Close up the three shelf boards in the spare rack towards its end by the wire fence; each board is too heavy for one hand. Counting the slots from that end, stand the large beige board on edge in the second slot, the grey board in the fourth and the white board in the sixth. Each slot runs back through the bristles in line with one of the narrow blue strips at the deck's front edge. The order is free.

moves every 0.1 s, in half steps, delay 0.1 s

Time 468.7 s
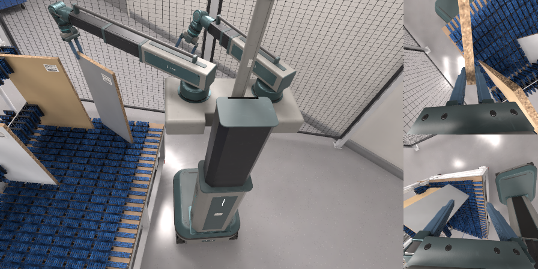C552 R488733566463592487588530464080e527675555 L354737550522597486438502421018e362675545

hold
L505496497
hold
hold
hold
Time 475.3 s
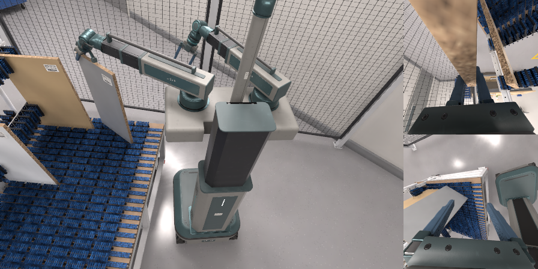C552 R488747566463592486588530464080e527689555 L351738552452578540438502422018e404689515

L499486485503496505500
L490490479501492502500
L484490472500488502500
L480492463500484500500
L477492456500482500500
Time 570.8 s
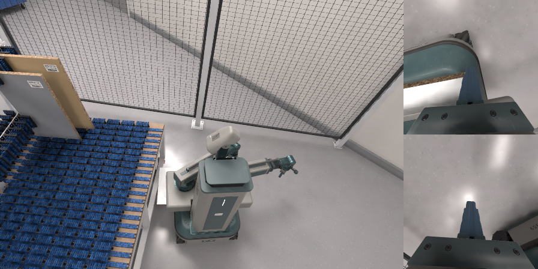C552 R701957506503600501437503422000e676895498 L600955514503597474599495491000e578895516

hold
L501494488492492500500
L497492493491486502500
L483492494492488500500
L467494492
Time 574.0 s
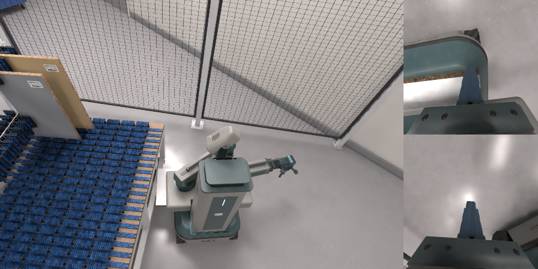C552 R701957506503600501437503422000e676895498 L591955514503596474600498501000e570895515

hold
hold
hold
L505494481494504499500
L511494480492506498500
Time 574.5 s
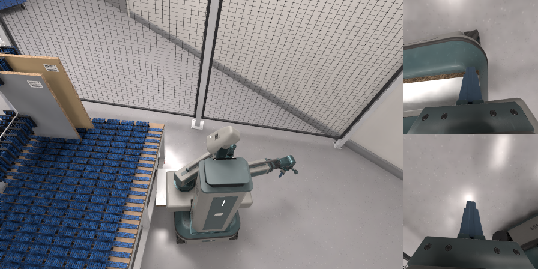C552 R701957506503600501437503422000e676895498 L591955514502597476600498501000e570895514

L515492479490508498500
L516492477490508498500
L516492477490508498500
L514492475491506496500
L515492473491508496500
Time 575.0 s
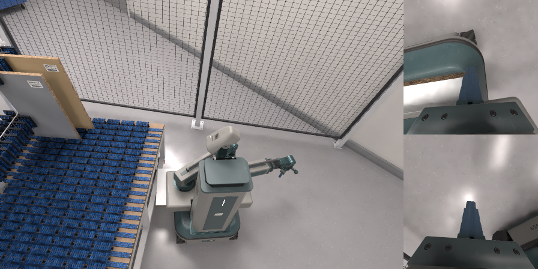C552 R701957506503600501437503422000e676895498 L595955515502597475600496496000e574895516

L515492473490508498500
L515490471488508497500
L512492474488506497500
L515492473
hold
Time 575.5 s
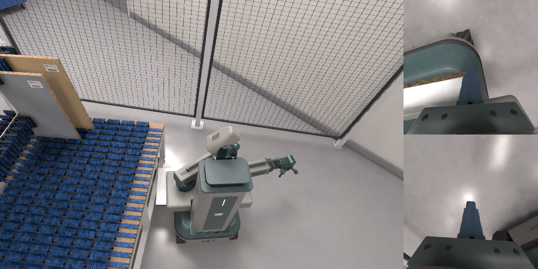C552 R701957506503600501437503422000e676895498 L598955514502596474599496491000e577895516

hold
hold
L502492482490490500500
L500492490491480502500
L500492498491484502500
L497492505
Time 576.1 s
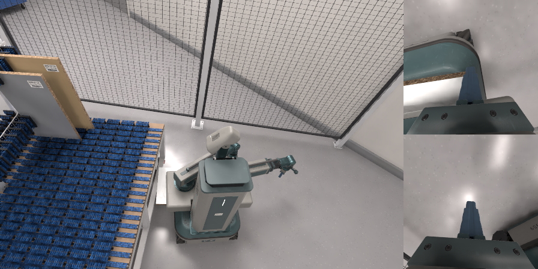C552 R701957506503600501437503422000e676895498 L598955514503596473600497499000e577895517

L475494509
L455496508
L465498500
L486498497
hold
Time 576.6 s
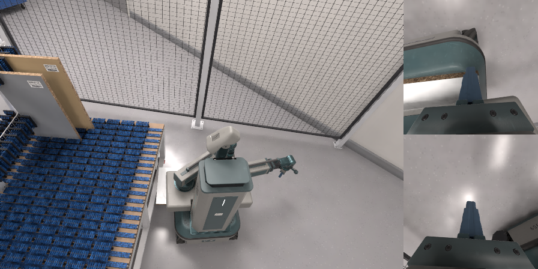C552 R701957506503600501437503422000e676895498 L592954515503595470600497500000e571895518

hold
hold
L500498492
L499498485
L499498485
L498498481
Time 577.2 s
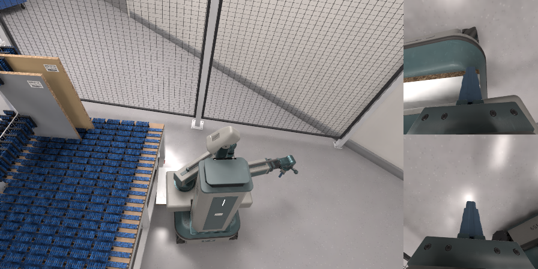C552 R701957506503600501437503422000e676895498 L592955514503596471600497500000e571895517

L499496477
L498496475
L498494473
hold
hold
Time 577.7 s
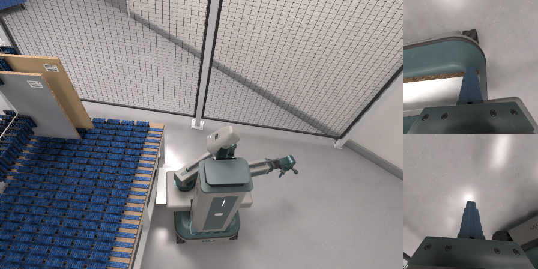C552 R701957506503600501437503422000e676895498 L592955514503597474600497501000e571895515

L502492474
L506492473492504500500
L509492471490506498500
L507492471490506498500
L507492471490506498500
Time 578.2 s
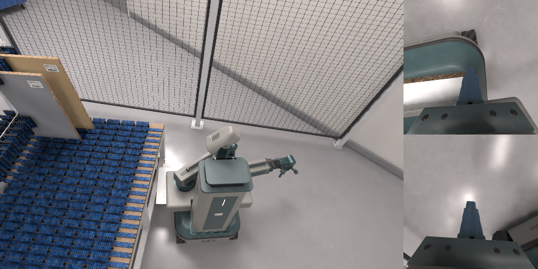C552 R701957506503600501437503422000e676895498 L594955514503597475600497499000e573895515

L507492471
L505492470
hold
hold
hold
L499492479
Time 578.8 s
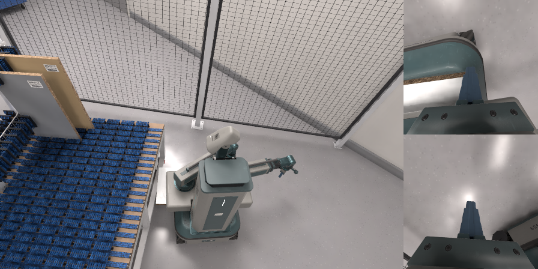C552 R701957506503600501437503422000e676895498 L595955514503597475600497497000e574895515

L498492489
L498492501
L495492513492504498520
L488494524493514496500
L482494527494524492500
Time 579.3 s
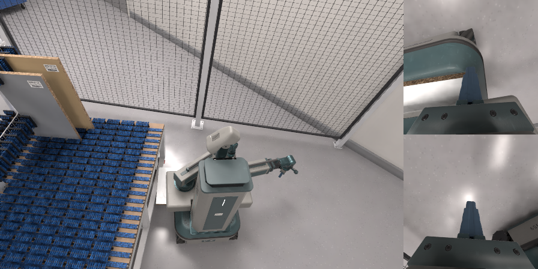C552 R701957506503600501437503422000e676895498 L594954517503595470600495493000e573895520

L485494519496528491500
L493496511498526491500
L499498506500524492500
L499498504502524492500
L500498502502524492500
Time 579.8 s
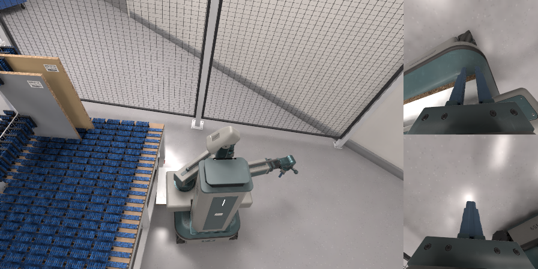C552 R701957506503600501437503422000e676895498 L592954520503595468595487470020e572895524

L500498500502524492500
L500498500500522492500
L500498500500522492500
hold
L498498500500504498500
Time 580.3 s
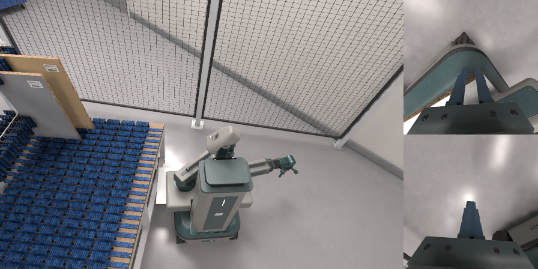C552 R701957506503600501437503422000e676895498 L593954520503595468586481453020e572895524

hold
hold
L521496478498500500500
L541496458
L535496465498500500500
